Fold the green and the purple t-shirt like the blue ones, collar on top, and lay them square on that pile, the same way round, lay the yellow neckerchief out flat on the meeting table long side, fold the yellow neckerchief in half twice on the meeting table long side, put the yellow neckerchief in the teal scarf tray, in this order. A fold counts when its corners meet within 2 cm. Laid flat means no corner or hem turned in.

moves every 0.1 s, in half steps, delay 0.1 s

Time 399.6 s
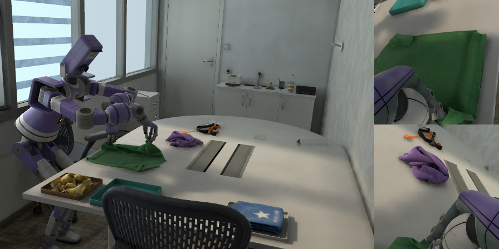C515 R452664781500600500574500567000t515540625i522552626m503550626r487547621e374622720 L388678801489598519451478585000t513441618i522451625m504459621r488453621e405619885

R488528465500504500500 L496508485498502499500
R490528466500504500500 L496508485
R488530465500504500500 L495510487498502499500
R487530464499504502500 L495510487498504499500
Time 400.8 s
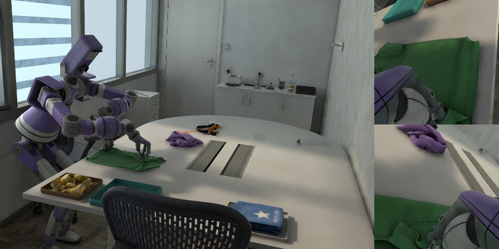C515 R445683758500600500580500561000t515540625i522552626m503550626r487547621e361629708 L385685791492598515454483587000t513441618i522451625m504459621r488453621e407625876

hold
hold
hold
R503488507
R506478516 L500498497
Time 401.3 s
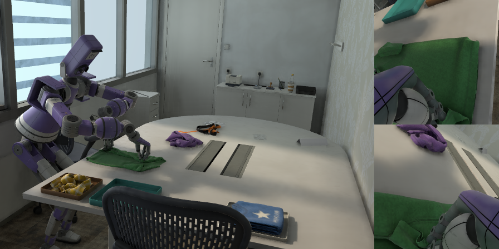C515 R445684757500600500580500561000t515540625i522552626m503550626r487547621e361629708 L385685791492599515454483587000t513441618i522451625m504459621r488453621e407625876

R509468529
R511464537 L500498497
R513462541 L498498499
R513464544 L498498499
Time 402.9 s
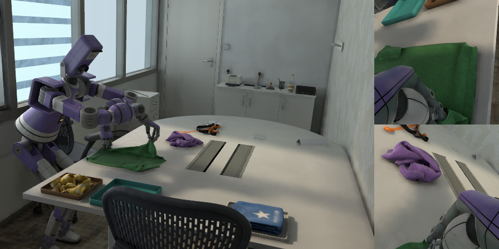C515 R455666789500600500585500553000t515540625i522552626m503550626r487547621e378622725 L383684789492599515454483587000t513441618i522451625m504459621r488453621e407626872

R482534446500512500500 L496502492
R487532449500510500500 L495502494
R490530456500508500500 L495502494
R488532458500508500500 L493502495
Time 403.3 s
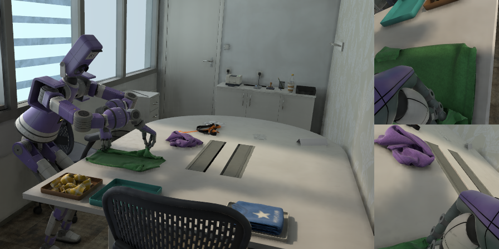C515 R451673777500600500589500545000t515540625i522552626m503550626r487547621e372625717 L382684787492599515454483587000t513441618i522451625m504459621r488453621e407626870

R487534459500508500500 L495502497
R487536459500506500500 L496504495
R490530469500506500500 L496504495
R495524477
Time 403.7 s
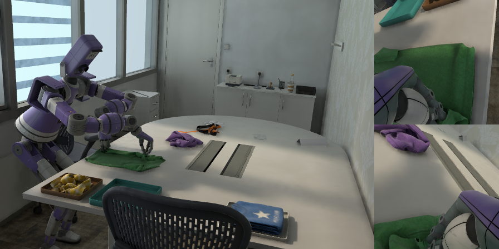C515 R448680768500600500592499540000t515540625i522552626m503550626r487547621e366628712 L381685786492599515454483587000t513441618i522451625m504459621r488453621e407627868

R498512489499502502500
R498504496
hold
hold
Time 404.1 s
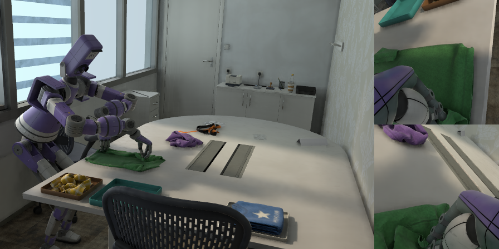C515 R447684765500600500593500538000t515540625i522552626m503550626r487547621e364630711 L381685786492599515454483587000t513441618i522451625m504459621r488453621e407628868

hold
R496502492503500492500
R493502485506500485500e472502473
R491504481507500483500e466506471 L498500499
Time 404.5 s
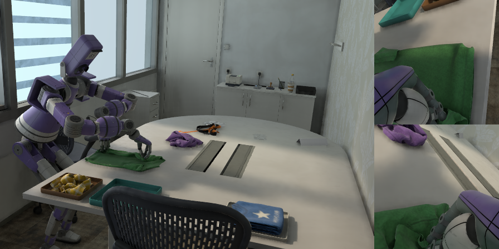C515 R447684764503600501593496538000t515540625i522552626m503550626r487547621e363630710 L381685786492599515454483587000t513441618i522451625m504459621r488453621e407628868

R492504484509500484500
R495502489
hold
R500500500500500500500
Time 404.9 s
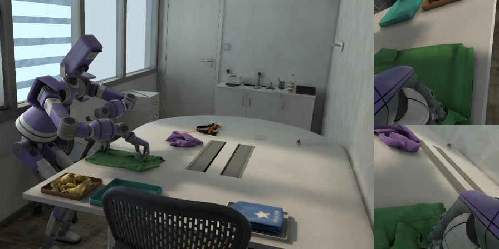C515 R445684761512599505592486538000t515540625i522552626m503550626r487547621e357632706 L381685785492599515454483587000t513441618i522451625m504459621r488453621e407628868

hold
Rm502492496 Lt507475482i497523487
Rt502514494i499494497m501499497r500507501 Lt505488491i498513493m500497500r499494501
Rt501496499i499510500m501513500r499518502 Lt503515503i500491501m499481504r499482502
Rt500482499i499519500m500518500r498526502 Lt503531506i501478501m498473505r500479501
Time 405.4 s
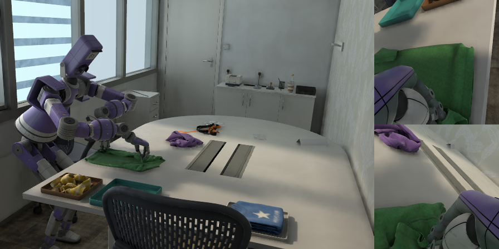C515 R445684761513599505592486538000t515540625i522552626m504551626r487548621e357632705 L381685785492599515454483587000t513441618i521451625m505459620r487451621e407628868

Rt500479500i499520500m501516499r501517500 Lt502540507i500476501m499470506r501486500
Rt500485500i500512499m500512499r501509498 Lt502547509i499475502m499472509r501490499
Rt500495500m500506500 Lt502556510i498470503m498475510
Lt503561509i498467503m499474511
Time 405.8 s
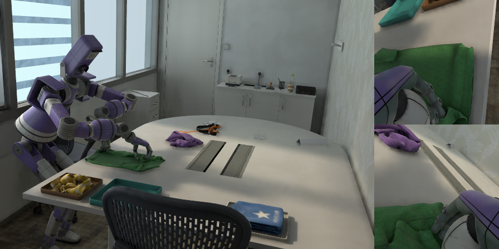C515 R445684761512599505592486538036t515521624i521573625m504572625r487572622e357632706 L381685785492599515454483587000t515442613i522447620m505455613r488429622e407628868

Lt505563510i497463504
Lt507566510i496460504
Lt508566510i495456504m499475511
Lt511568509i495455503
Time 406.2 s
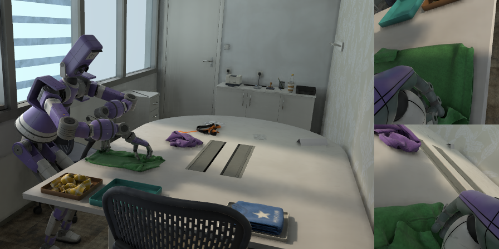C515 R446684761512599505592486538037t515521624i521573625m504573626r487573621e357632706 L381685785492599515454483587000t514442613i522446620m505454614r488427622e407628868

Li494454503
Lt510569508i493453502
Lt509569508i492452501
Lt500516500i499498500m500488504
Lt495481501i504522502
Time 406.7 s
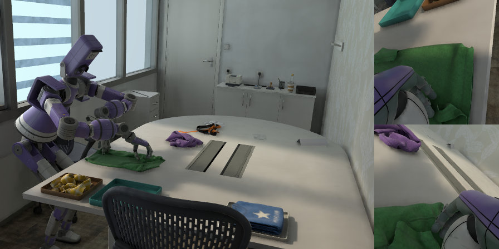C515 R446684761512599505592486538037t515521624i521573625m504573626r487573621e357632706 L381685785492599515454483587060t522495625i517406625m504434624r488427622e407628868

Lt495476501i505524502
Lt498484499i503515500m500498500
Lt497493499m501498500
Li500503500
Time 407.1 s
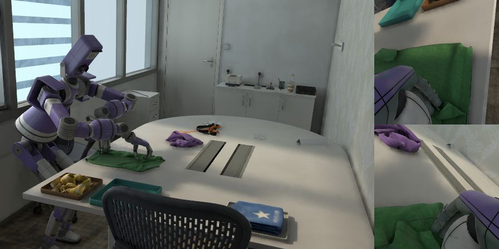C515 R446684761512599505592486538037t515521624i521573625m504573626r487573621e357632706 L381685785492599515454483587040t517482625i521425626m504429625r488427622e407628868

Lt498499500
hold
Lm500498500
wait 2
R500480500t500505500i500496501m500495500r500495500 L502482497506502502500t500495500i500505500m500504500r500505500
R498458499499500502500 L503460495509502504500
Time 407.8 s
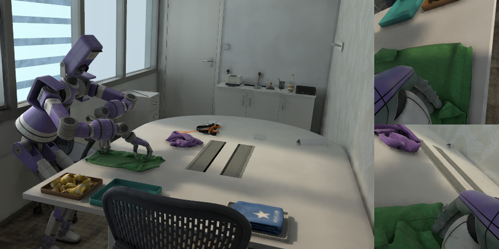C515 R445684761512599505592486538037t515521624i521573625m504573626r487573621e357632706 L381685785492599515454483587037t515479624i521427626m504427625r488427622e407628868

R498442496497500505500i500495500 L509446494511500505500t500496500m500505500
R495440497497498508500t500506499i500497499m500498499r500494500 L514444498511498505500t500497499i500503499m500501500r500505500
R486448495496494509500t500501500i500499500m500499500r500499500 L519448504505500503500t501491498i500506498m500502499r500505500e509456501
R473458493495490511500 L526454511498500499500t500499500i500502500m499500500r500502500
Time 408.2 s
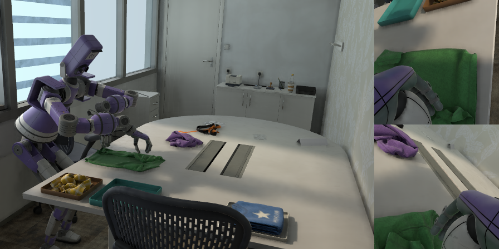C515 R445673760509599504592490538026t515527624i521568625m504568625r487567621e358626704 L382675785489597522455475586027t515474624i521433625m505432625r488433622e410620864

R455464490495490511500 L536458518492500497500t500495499i500503500m500502500r500497500
R442468488495490511500e474472474 L545462527492500497500t499504501i500496501m500500501
R432470486495490511500t500499500e466468469 L553468535493500495500
R421474483495492511500 L563472542493500495500
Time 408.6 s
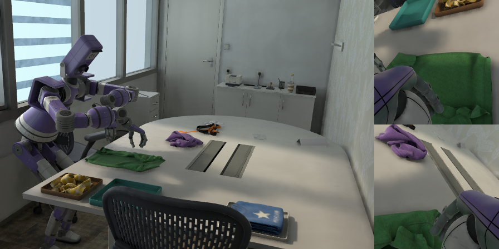C515 R437666759503600501590497544026t515527624i521568626m504567626r487568621e355620700 L389666788490598520455478587020t515469623i521436625m504433625r488434622e410613873

R407480479495492511500 L574478548494500498500i500499500
R400482478495490511500 L581484552495500497500
R409490480496492509500 L570490550495500497500
R434498485497494508500 L551496539497500498500
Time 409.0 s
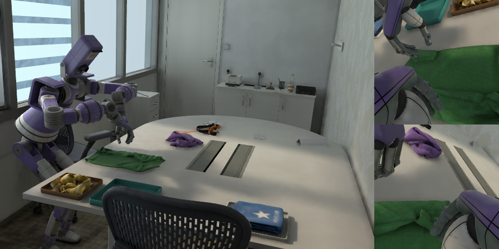C515 R415660754495600496586507551027t515526624i521568626m504567626r487568621e343615692 L406660799493599514455484588026t515473624i521432625m504432626r488432622e405611889

R463502491 L531500522
hold
L500500500500500500500
R500500500 L500500500
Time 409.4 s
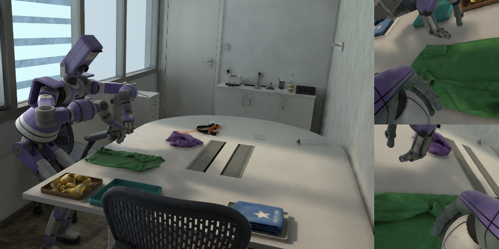C515 R406659752492600494584510553027t515526624i521568626m504567626r487568621e336614690 L413660804494599513455486588026t515474624i521432625m504432626r488432622e402610895

hold
hold
B499495500
B496488500
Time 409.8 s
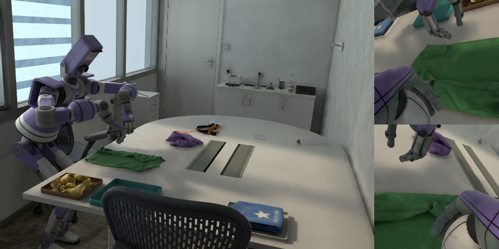C515 R406659752491599494584510553027t515526624i521568626m504567626r487568621e336614690 L413660804494599512455486588026t515474624i521432625m504432626r488432622e402611895

B493481500
B491475500
B490471500
B489470499
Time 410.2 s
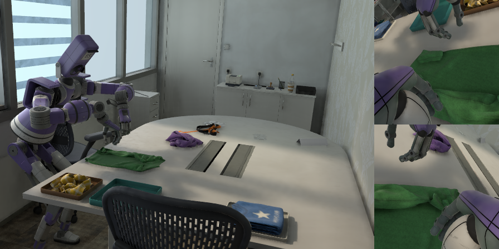C515 R401659744491599494584510553027t515526624i521568626m504567626r487568621e332614683 L408660796494599512455486588026t515474624i521432625m504432626r488432622e398611888

R500500500 B489470499
B491473500
B493479500
B495486500
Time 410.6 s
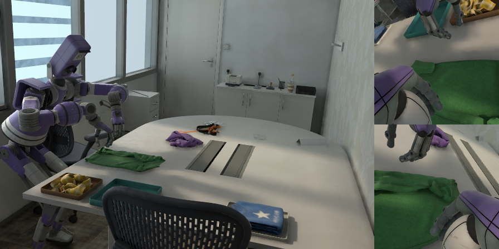C515 R393659732492600495584510553027t515526624i521568626m504567626r487568621e324614671 L401660784494599513455486588026t515474624i521432625m504432626r488432622e391611876

hold
hold
hold
hold
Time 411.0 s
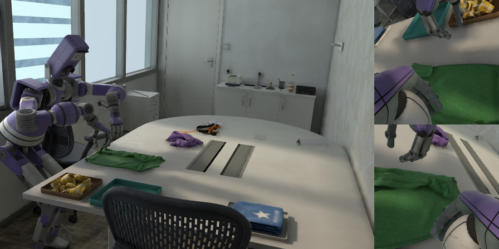C515 R392659730492599495584510553027t515526624i521568626m504567626r487568621e322614668 L399660782494599513455486588026t515474624i521432625m504432626r488432622e388611873

hold
hold
hold
R495502504500496500500i500499500 L520500489i500501500m500501500
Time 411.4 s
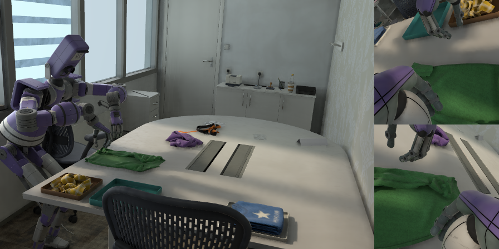C515 R392659730491599494584510553027t515526624i521568626m504567626r487568621e323614668 L400660782494599513455486588026t515474624i521432625m504432626r488432622e389611873

R487506508500492500500 L541500473498500499500
R482510512500490500500 L558504456497502498500
R480512515500486500500 L568506445494502498500
R477514518500484500500 L570504442494502498500
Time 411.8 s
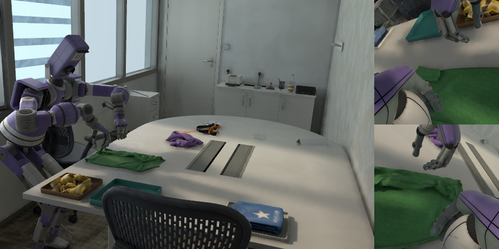C515 R389661732492599494581510558026t515526624i521567626m504567626r487568621e322614668 L409660775494599511455488589025t515474624i521433625m504433626r488432622e391611867

R476516520500486500500 L570504442495502497500e521500439
R476516520500486500500 L566506441495502497500
R475516522500486500500 L562506441493500495500
R474520523500484500500 L557510440493500495500
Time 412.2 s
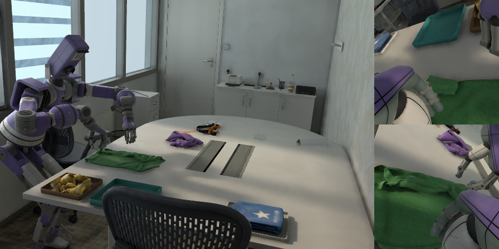C515 R384664737493599493574510567026t515526624i521567626m504567626r487568621e321616668 L424661762495600508457491590025t515474624i521433625m504433626r488432622e396612854

R475522524502484501500 L552510441493502495500
R475522524502484501500 L547514440
R474522523503484500500 L546518439496502495500
R473524525505482496500 L541526436496504495500
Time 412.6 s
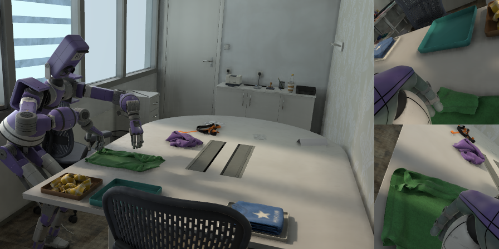C515 R379669742493599492565510576026t515526624i521567626m504567626r487568621e321618668 L435664748497600504457495590025t515474624i521433625m504433626r488432622e397615839

R473526528506480495500 L536534432495504497500
R473528528508480496500 L531544429495504497500
R473528528508480496500 L527548434497504498500
R477524525508482496500 L522544442497504498500
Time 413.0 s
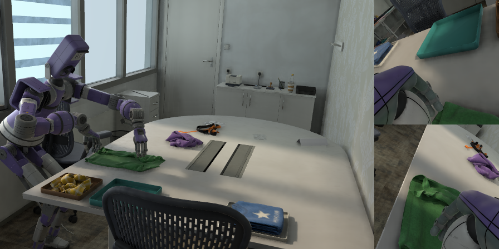C515 R373675748498600497553504585026t515526624i521567626m504567626r487568621e319621668 L443672734499600501460498592025t515474624i521433625m504433626r488432622e395619820

R485518518505488496500 L514534459
R491510509504494498500 L508518479
L503506492500500497500
R500500500500500500500
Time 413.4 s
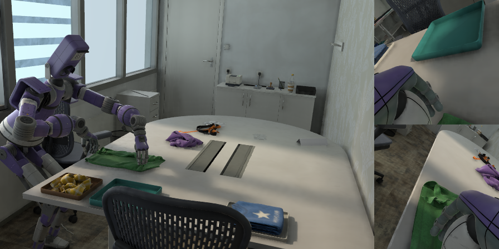C515 R370678751500600500546500589026t515526624i521567626m504567626r487568621e318624669 L445678726499600500462499592025t515474624i521433625m504433626r488432622e389621804

hold
hold
R503504495 L500504500498496499500
R508508489500498500500 L501508498494492498500
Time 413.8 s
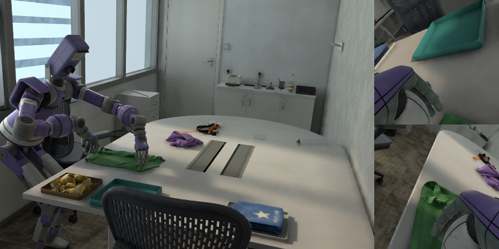C515 R370678751500600500546500589026t515526624i521567626m504567626r487568621e318624669 L445678726500600500462500592025t515474624i521433625m504433626r488432622e389621804

R510514485500496500500 L501514498492488497500
R510518483500494500500 L500518497491486496500
R508522486500494500500 L497520498490484493500e510512531
R506524492500496500500 L497522498492486494500
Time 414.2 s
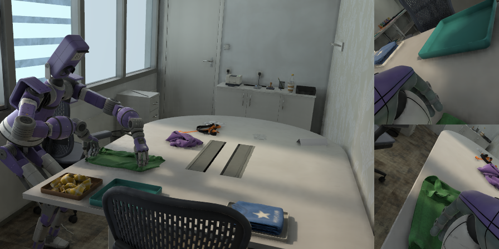C515 R372681748500600500543500590026t515526624i521567626m504567626r487568621e318624669 L446681725503600495454505589025t515474624i521433625m504433626r488432622e390625808

R502526497 L498524499494492498500
R500526497e503502502 L500526500
R500522500500498500500 L500522500
R500516500 L500518500
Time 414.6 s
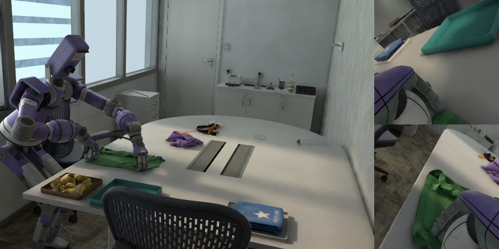C515 R373687747500600500542500591026t515526624i521567626m504567626r487568621e318625669 L445686725505599491448510585025t515474624i521433625m504433626r488432622e391627811

R500510500 L503512500
hold
hold
Ri500501500
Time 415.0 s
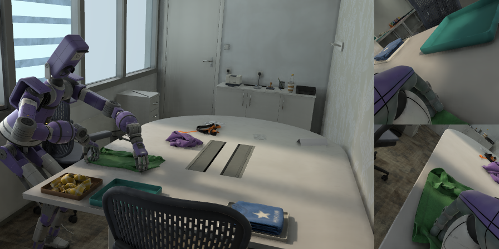C515 R373688747500600500541500591026t515526624i521566626m504567625r487568621e318625669 L446688725505599491448510585025t515473624i521433625m504433626r488432622e390628810

Rt500503500i500497500m500497500r500498500 Lt500499501i500503500m500503500r500503500
Rt500505500i500495500m500495500r500495500 Lt500497501i500505500m500505500r500505500
Rt500505500i500495500m500495500 Lt500496500i500505500m500506500r500505500
Rt500505500i500494500m500495500r500495500 Lt500495500i500505500m500506500r500506500
Rt500504500i500495500m500495500r500495500 Lt500495500i500505500m500506500r500506500
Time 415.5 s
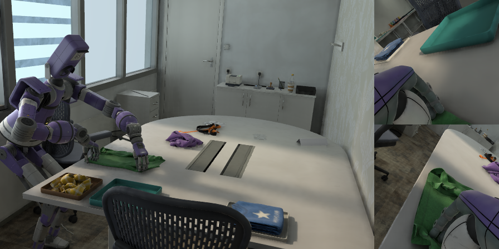C515 R373688747500600500541500591019t515530624i521563626m504563625r487564621e318625669 L446688725505599491448510585019t515471625i521437625m504437626r488436622e390628810

Rt500504500i500495500m500495500r500495500 Li500505500m500506500r500506500
Rt500505500i500494500m500495500r501495500 Lt501495500i500506500m500506500r500506500
Rt500505500i500494500m500495500r501495500 Lt501495500i500506500m500506500r500506500
Rt500505500i500494500m500495500r500495500 Lt500495500i500506500m500506500r500506500
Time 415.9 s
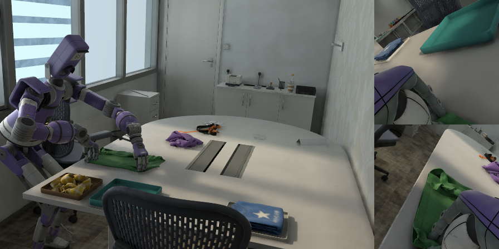C515 R373688747500600500541500591007t515534625i521556626m504557625r487558621e318625669 L446688725505599491448510585007t514466624i521442626m504444626r488443622e390628810

Rt500506500i500493499m500495500r500495500 Lt500494500i500507499m500507499r500506500
Rt500507499m500495500r500495500 Lt500493500i500507498r500505499
Rt500508499i500496499r500495500 L499508502t501493498m500504498
Rt501513496i499493498m500498499r500496500 Lt502485495i499509497m500506497
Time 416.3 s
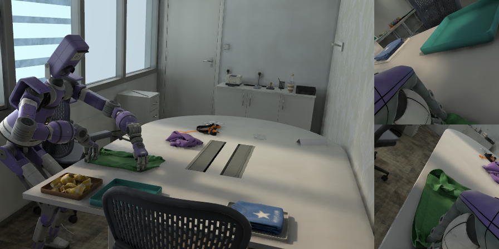C515 R373688747500600500541500591000t515536626i521551626m504550626r488551622e318625669 L446688725505599491449511585000t514463626i522449626m504450627r488452622e390628810

Rt502521492i499488495m500496497 Lt503478491i498513495m501508496
Rt503526490i498484494m501494497 Lt503476490i498514494m501509496
Rt503526490 Lm501508496
Lt503476490
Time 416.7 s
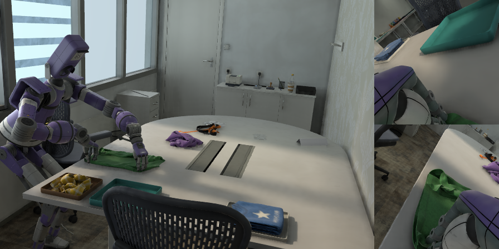C515 R373689747500600500541500591000t514537625i523549625m504549625r488547622e318625669 L446688725505599491449511585000t515462625i523452625m504451626r488453621e390628810

R500498500m500494497 L499500502i496507497
R499490502 L500490503t502480492
R499482504 L501478508500502500500
R500472507 L502468514500504500500i496509496
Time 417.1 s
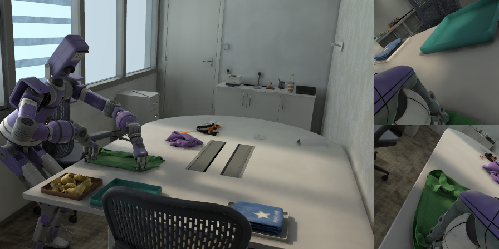C515 R373688747500600500541500591000t514538625i523550626m504550625r488547622e318625669 L445688725505599491449510585000t515458624i524455624m504451626r488453621e390628811

R499472512 L503468517498506499500
R500476514499500502500 L504472522497506498500
R503478517496500502500 L504474525494506498500i500512495
R504480522 L507476532494506498500
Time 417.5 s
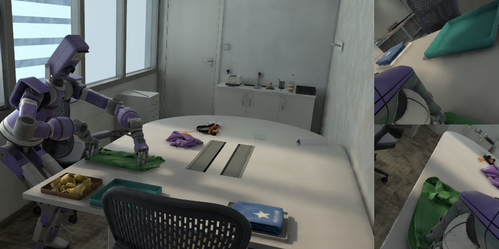C515 R373682750500600499541501591000t514539625i523550626m504550625r488547622e320624669 L446681729506599490452512587000t513458624i519452625m504451626r488453621e393626817

R503486527496500502500 L506480536492506497500e511492550
R505488531496500502500 L508484540492506497500e507496552
R509492533496500502500 L509490539492506497500
R507498532496500502500 L506496536491506496500
